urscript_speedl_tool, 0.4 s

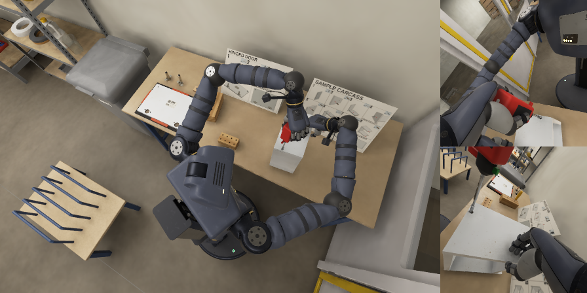R 318 1008 495, -1 100 3, -72 -3 69, 21, tips 15 29 124, 21 65 125, 4 65 125, -13 66 122, -28 68 109. L 191 846 420, 0 100 4, -22 -4 97, 30, tips 33 -25 123, 18 -74 126, 3 -66 124, -12 -62 121, -28 -83 110. Base. Camera 1282, -10 91 40, 99 11 0

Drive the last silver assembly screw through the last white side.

speedl(in_tool([0.000, 0.000, 0.000, 0.00, 0.00, 0.00]), a=5) # right
rq_move(178) # right
set_thumb([0.000, 0.000, 0.000]) # right
set_index([0.000, 0.000, 0.000]) # right
set_middle([0.000, 0.000, 0.000]) # right
set_ring([0.000, 0.000, 0.000]) # right
set_little([0.000, 0.000, 0.000]) # right
speedl(in_tool([-0.002, 0.000, 0.004, 0.00, 0.00, 0.00]), a=5) # left
rq_move(214) # left
set_thumb([0.000, 0.000, 0.000]) # left
set_index([0.000, 0.000, 0.000]) # left
set_middle([0.000, 0.000, 0.000]) # left
set_ring([0.000, 0.000, 0.000]) # left
set_little([0.000, 0.000, 0.000]) # left
set_base([0.000, 0.000, 0.000])
